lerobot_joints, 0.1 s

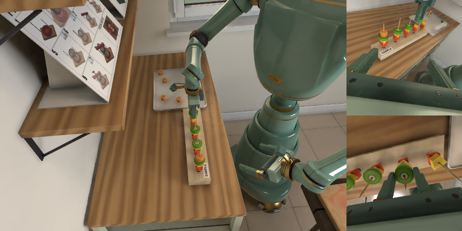R joints 40 32 -51 95 88 -118 123, 437 -197 899, -1 0 -100, -62 -79 0, 40. L joints 32 33 -28 76 128 -89 -55, 486 162 972, 5 -89 -45, -100 -5 0, 110. Torso joints 429. Camera 986 400 1719, -41 -56 -72, -77 64 -6
{"right_j1.pos": 40.0, "right_j2.pos": 32.2, "right_j3.pos": -51.5, "right_j4.pos": 95.3, "right_j5.pos": 87.5, "right_j6.pos": -117.9, "right_j7.pos": 123.3, "right_grip.pos": 36, "left_j1.pos": 32.0, "left_j2.pos": 33.2, "left_j3.pos": -28.2, "left_j4.pos": 76.0, "left_j5.pos": 128.4, "left_j6.pos": -88.9, "left_j7.pos": -55.2, "left_grip.pos": 100, "t1.pos": 429.1}

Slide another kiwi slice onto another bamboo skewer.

{"right_j1.pos": 39.4, "right_j2.pos": 32.0, "right_j3.pos": -51.4, "right_j4.pos": 94.7, "right_j5.pos": 86.4, "right_j6.pos": -117.0, "right_j7.pos": 122.3, "right_grip.pos": 36, "left_j1.pos": 32.0, "left_j2.pos": 33.2, "left_j3.pos": -28.2, "left_j4.pos": 76.0, "left_j5.pos": 128.4, "left_j6.pos": -88.9, "left_j7.pos": -55.2, "left_grip.pos": 100, "t1.pos": 429.1}
